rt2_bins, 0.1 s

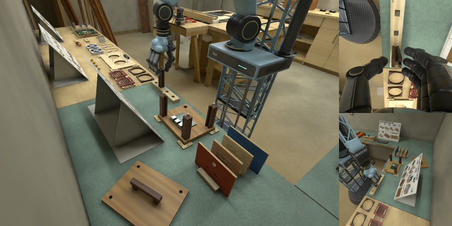R 494 -118 132, 3 1 -100, 100 4 3, 38, tips 0 -32 176, 30 29 178, 0 30 178, -30 29 178. Base. Camera 949 692 554, -42 -67 -62, -85 52 2

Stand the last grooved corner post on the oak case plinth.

0 128 128 125 128 128 128 191 128 128 128 128 128 128 128 128 128 128 128 128 128 128 128
